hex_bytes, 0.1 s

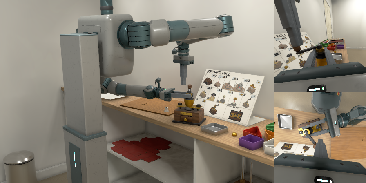R 265 387 1915, 0 100 0, -59 0 81, 0. L 292 449 1838, 88 0 -47, -47 0 -88, 35. Base. Camera 607, -1 22 98, 100 3 0

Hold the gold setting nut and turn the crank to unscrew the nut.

7FF7FD82C800800800FFF800800800800800800D81800800800
